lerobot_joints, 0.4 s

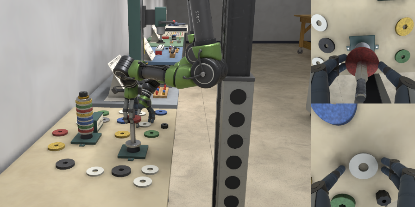R joints 37 -18 84 42 -72 75, 299 -299 16, 0 0 -100, -62 -79 0, 82, tips 0 -50 146, 12 49 146, -12 49 146. L joints -25 -19 112 39 -82 105, 305 43 169, 0 0 -100, -15 -99 0, 68, tips 0 41 145, 12 -44 147, -12 -44 147. Torso joints 836. Base. Camera 82 1358 631, 9 -95 -29, -100 -9 -1
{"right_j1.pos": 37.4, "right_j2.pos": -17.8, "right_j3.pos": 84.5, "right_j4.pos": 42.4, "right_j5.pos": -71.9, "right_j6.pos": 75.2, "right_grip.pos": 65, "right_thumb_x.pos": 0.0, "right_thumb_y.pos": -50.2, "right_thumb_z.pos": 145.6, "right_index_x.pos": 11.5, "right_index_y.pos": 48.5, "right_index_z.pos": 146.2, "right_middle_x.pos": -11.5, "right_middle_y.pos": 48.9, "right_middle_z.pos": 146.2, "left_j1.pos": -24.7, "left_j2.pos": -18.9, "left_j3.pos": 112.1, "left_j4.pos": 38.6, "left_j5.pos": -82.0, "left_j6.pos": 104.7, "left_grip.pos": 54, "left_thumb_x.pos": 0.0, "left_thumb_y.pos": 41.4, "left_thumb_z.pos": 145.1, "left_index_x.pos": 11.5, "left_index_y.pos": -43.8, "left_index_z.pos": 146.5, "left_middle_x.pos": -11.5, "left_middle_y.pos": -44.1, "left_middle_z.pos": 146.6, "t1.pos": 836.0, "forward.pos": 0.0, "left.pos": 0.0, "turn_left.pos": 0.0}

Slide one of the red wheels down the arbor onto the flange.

{"right_j1.pos": 37.6, "right_j2.pos": -17.7, "right_j3.pos": 84.1, "right_j4.pos": 42.5, "right_j5.pos": -71.9, "right_j6.pos": 75.0, "right_grip.pos": 59, "right_thumb_x.pos": 0.0, "right_thumb_y.pos": -44.3, "right_thumb_z.pos": 145.6, "right_index_x.pos": 11.5, "right_index_y.pos": 42.5, "right_index_z.pos": 146.2, "right_middle_x.pos": -11.5, "right_middle_y.pos": 42.0, "right_middle_z.pos": 146.2, "left_j1.pos": -24.6, "left_j2.pos": -19.0, "left_j3.pos": 111.5, "left_j4.pos": 38.7, "left_j5.pos": -81.5, "left_j6.pos": 104.1, "left_grip.pos": 42, "left_thumb_x.pos": 0.0, "left_thumb_y.pos": 33.4, "left_thumb_z.pos": 145.1, "left_index_x.pos": 11.5, "left_index_y.pos": -36.7, "left_index_z.pos": 146.5, "left_middle_x.pos": -11.5, "left_middle_y.pos": -37.1, "left_middle_z.pos": 146.6, "t1.pos": 835.8, "forward.pos": -0.2, "left.pos": 0.0, "turn_left.pos": 0.0}
